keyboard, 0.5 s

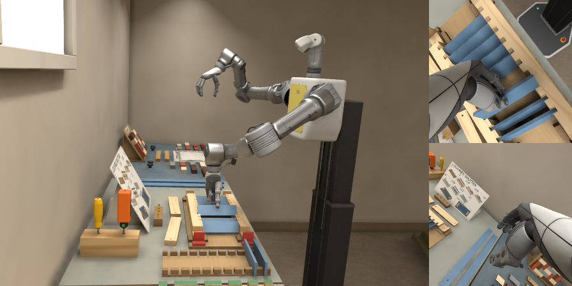R -26 109 2002, 0 100 -1, -94 0 -34, 62, tips 12 12 134, 25 90 136, 6 89 136, -11 90 131. L 46 554 1494, 10 73 -68, 8 -68 -73, 3, tips 17 -40 135, 25 -60 136, 7 -59 135, -11 -46 60. Base. Camera 1475, 1 18 98, 100 -6 0

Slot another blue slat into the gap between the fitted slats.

L> f7 s7 i1 e1 j1 x3
